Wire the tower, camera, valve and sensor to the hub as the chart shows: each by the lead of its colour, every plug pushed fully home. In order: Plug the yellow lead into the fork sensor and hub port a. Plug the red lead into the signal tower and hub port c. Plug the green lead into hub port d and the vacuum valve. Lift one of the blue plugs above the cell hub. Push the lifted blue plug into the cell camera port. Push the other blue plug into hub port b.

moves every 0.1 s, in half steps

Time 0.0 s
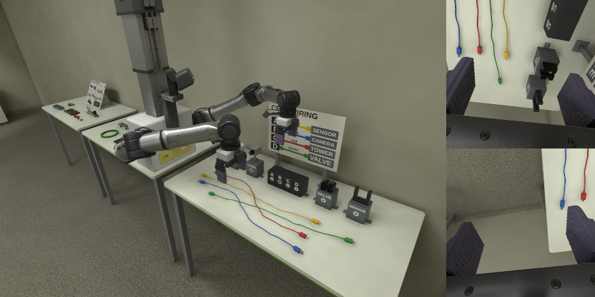C528 R501631440500600500568500574094e421600447 L563631504500600500568500574094e535599580

hold
R500498500 L500496500
R500490500e500490500 L500490500e500490500
R500478500e500476500 L500478500e500478500
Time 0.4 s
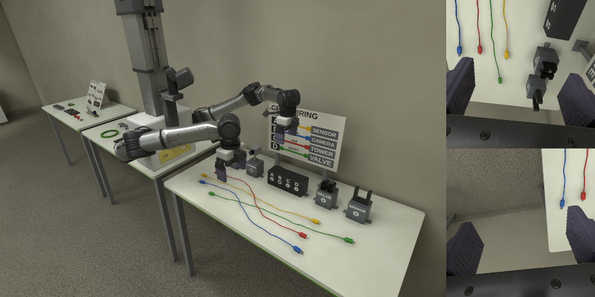C528 R501629440500600500568500574094e421599447 L563629504500600500568500574094e535599580

R500466500e500466500 L500468500e500466500
R500460500e500462500 L500460500e500462500
R500452500e502458502 L500452500e498458498
R500454500e502458502 L500452500e498458498
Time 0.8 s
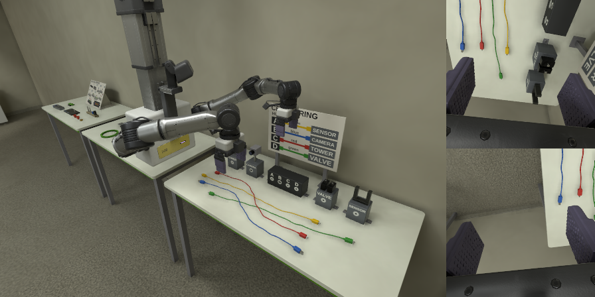C528 R501619440500600500568500574094e421591448 L563620504500600500568500574094e535590580

R500458500e500460500 L500458500e500460498
R500460500e500460500 L500462500e500460500
R500460500e500460500 L500460500e500460500
R500460500e500460500 L500458500e500460500
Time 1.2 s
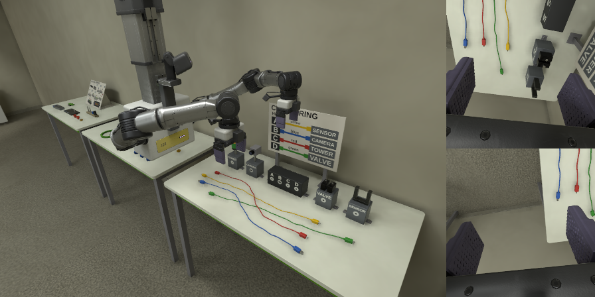C528 R501610440500600500568500574094e421582448 L563611504500600500568500574094e535581580

R500462498e500460500 L500462498e500460500
R500460498e500460500 L500462498e500460500
R500458500e500460500 L500458500e500460500
R500462502e500460500 L500460500e500460500
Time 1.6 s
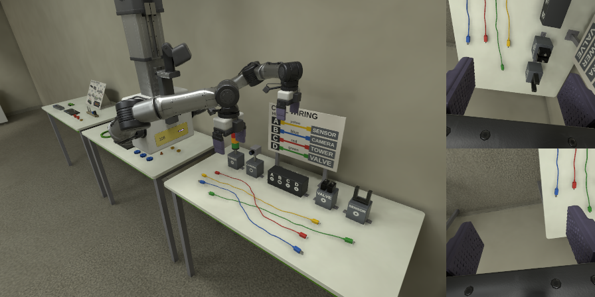C528 R501601440500600500568500574094e421573448 L563602504500600500568500574094e535572579

R500462500e500460500 L500460500e500460500
R500458500e500460500 L500460500e500460500
R500458500e500460500 L500460500e500460500
R500462500e500462500 L500462500e500460502
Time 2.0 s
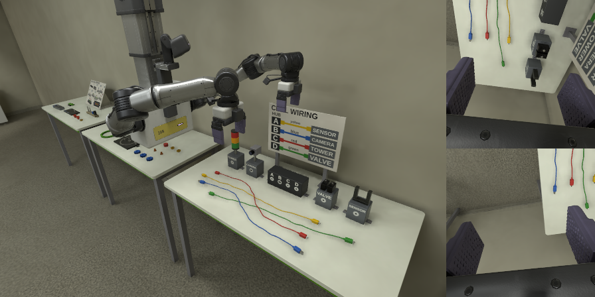C528 R501592440500600500568500574094e421564448 L563593504500600500568500574094e535563579

R500462500e500460500 L500460500e500460500
R500462500e500460500 L500460500e500460500
R500460500e500460500 L500462500e500460500
R500462500e500462500 L500462500e500462502
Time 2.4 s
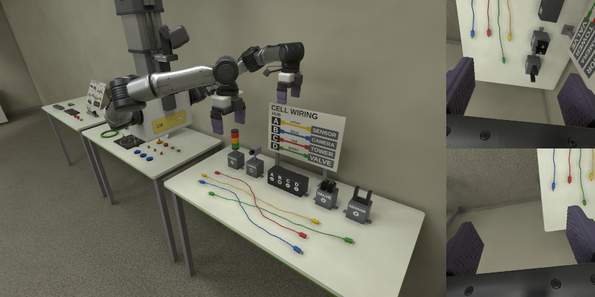C528 R501584440500600500568500574094e421555448 L563584504500600500568500574094e535554579

R500466500e500464498 L500464500e502462502
R500472500e498464496 L500472500e504464504
R500482500e498474496 L500482500e504476502
Le500490502
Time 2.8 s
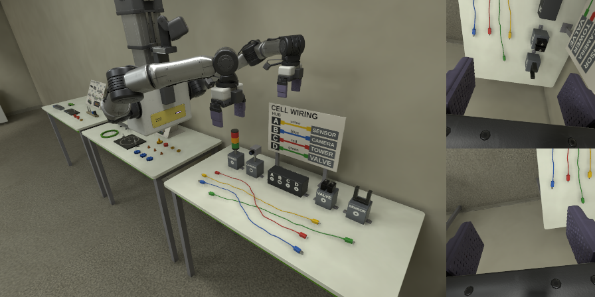C528 R501579440500600500568500574094e421548447 L563579504500600500568500574094e535547580

hold
hold
R500496500
hold
R500498500
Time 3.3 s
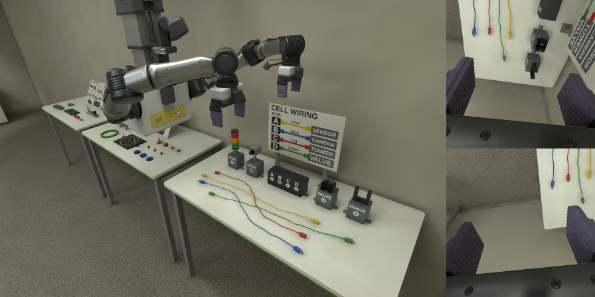C528 R501579440500600500568500574094e421548447 L563579504500600500568500574094e535547580

R500494500 L500494500
R500484500e500484500 L500484500e500486500
R500474500e500470500 L500472500e502472502
R500464500e500462500 L500464500e502462502
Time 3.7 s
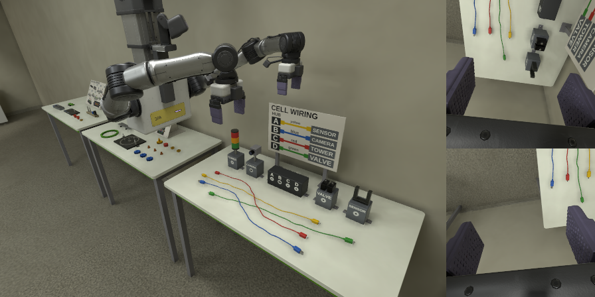C528 R501575440500600500568500574094e421544448 L563575504500600500568500574094e535544580

R500456500e500460500 L500458500e500460500
R500448500e502456502 L500448500e498454498
R500450500e502454502 L500450500e498454498
R500454500e502456502 L500452500e498456500
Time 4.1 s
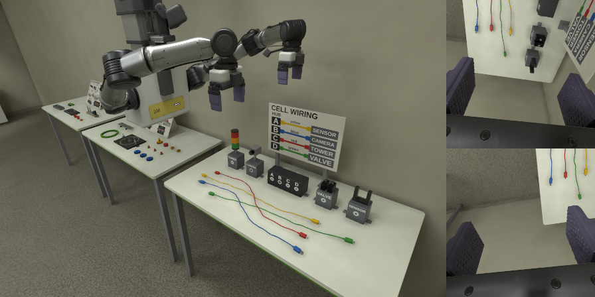C528 R501565440500600500568500574094e421535448 L563565504500600500568500574094e535534580

R500460500e500460500 L500460500e500460500
R500460500e500460500 L500460500e500460500
R500458500e500460500 L500460500e500460500
R500460500e500460500 L500460500e500460500
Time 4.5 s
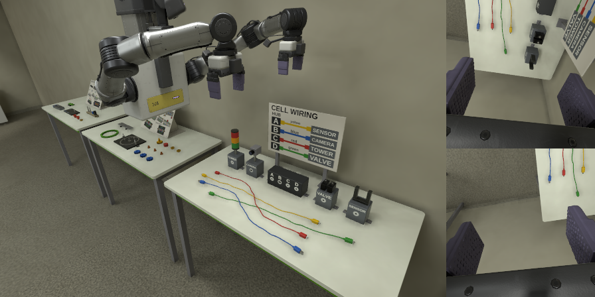C528 R501555440500600500568500574094e421526448 L563556504500600500568500574094e535525580

R500462500e500460500 L500460500e500460500
R500462500e500460500 L500462500e500460500
R500460498e500460500 L500460500e500460500
R500458500e500460500 L498458500e500460500
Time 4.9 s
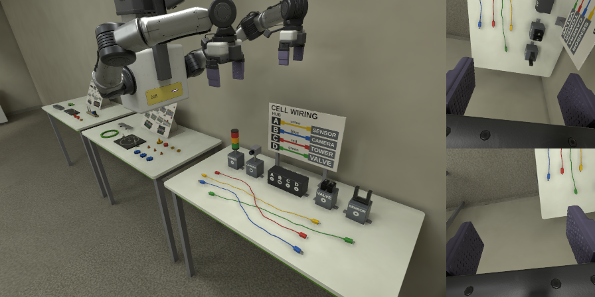C528 R501547440500600500568500574094e421517448 L563547504500600500568500574094e535516580

R500458500e500460500 L500458500e500460500
R500462500e500460500 L500462500e500460500
R500464500e500462500 L500464500e500460500
R500462500e500462500 L500462500e500462500
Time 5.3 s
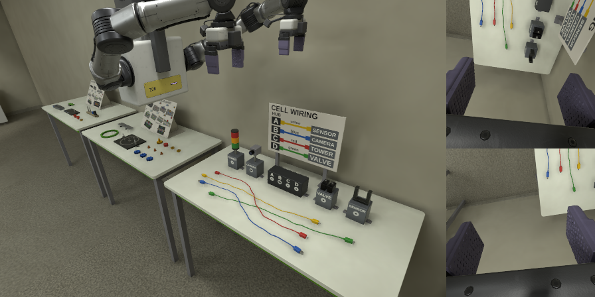C528 R501538440500600500568500574094e421508448 L563538504500600500568500574094e535507580

R500462500e500462500 L500462500e500462500
R500462500e500462500 L500462500e500462500
R500462500e500462500 L500462500e500462500
R500468500e500464498 L500466500e502464502
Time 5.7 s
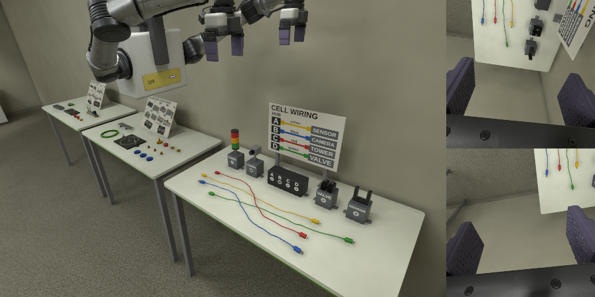C528 R501529440500600500568500574094e421500448 L563530504500600500568500574094e535499580

R500478500e498468496 L500476500e504468502
R500490500 L500490500e502482502
hold
hold
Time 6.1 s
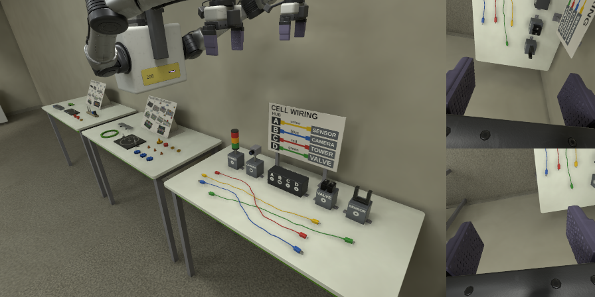C528 R501527440500600500568500574094e421495447 L563527504500600500568500574094e535495580

hold
hold
hold
L500500500
L498504498
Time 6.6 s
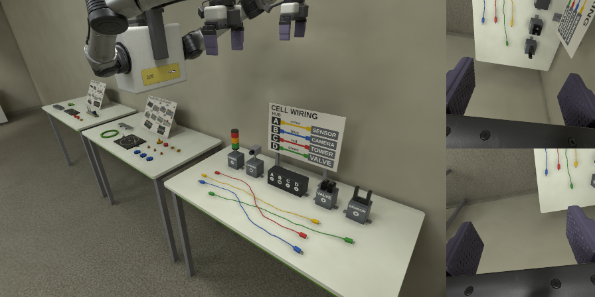C528 R501526440500600500568500574094e421495447 L563527504500600500568500574094e535495580

L496508496500502502500
L493514493500504502500
L489522489502506502500e507518493
L485528487502508504500e511526491
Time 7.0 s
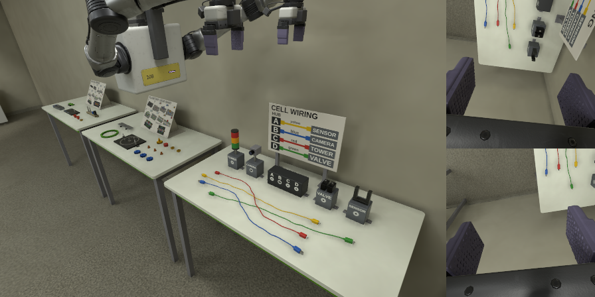C528 R501526440500600500568500574094e421495447 L561531502499600501570501571094e536497579

L483534485502508506500e511530489
L479538484500508506500e511530491
L475544482499510508500e511534491
L473546482499512508500e513540489
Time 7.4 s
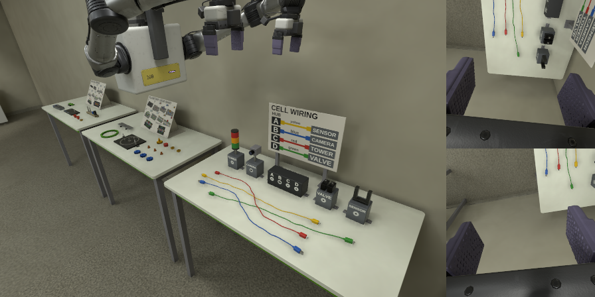C528 R501526440500600500568500574094e421496447 L556540499493600501575504566094e539504577

L470550479499512508500e513546489
L465554481499514510500e513550489
L461556481497514510500e513554489
L459558483497514512500e513562491
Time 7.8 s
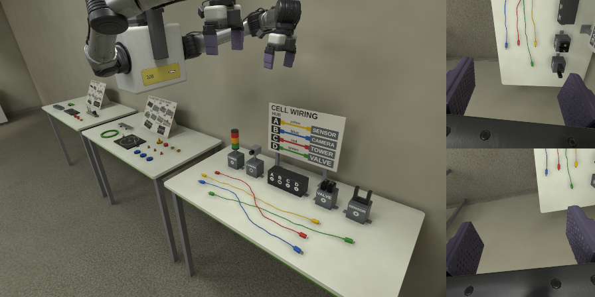C528 R501526440500600500568500574094e421495447 L548552494486599501581511557094e541515574

L457558484497514512500e511564491
L455558484495514512500e509566493
L453558486493514513500e506572495
L455556490491512515500e506580498
